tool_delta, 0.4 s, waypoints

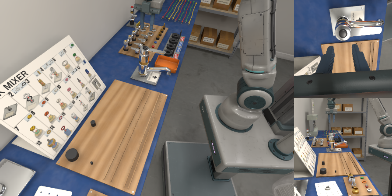R 29 353 752, 0 100 0, 95 0 -32, 32. Camera 641, 6 75 66, 100 -9 0

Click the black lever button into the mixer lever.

done
